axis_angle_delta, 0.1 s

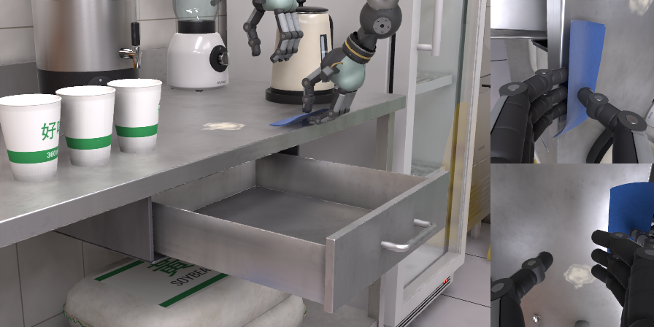R 543 -370 958, 8 -8 -99, -70 70 -11, 44, tips 0 -32 145, 23 30 146, 0 30 147, -23 30 146. L 466 -273 844, 42 -41 -81, 58 -57 59, 10, tips 0 15 145, 23 -12 147, 0 -12 147, -23 -12 147. Camera 801 1039 1090, -14 -96 -25, -99 15 0

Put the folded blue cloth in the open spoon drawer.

right position: 0.0 0.0 0.0; gripper: 4.4; thumb: 0.0 0.0 0.0; index: 0.0 0.0 0.0; middle: 0.0 0.0 0.0; ring: 0.0 0.0 0.0
left position: 0.1 -0.1 -0.1; gripper: 0.1; thumb: 0.0 -0.5 0.0; index: 0.0 0.5 0.0; middle: 0.0 0.5 0.0; ring: 0.0 0.5 0.0
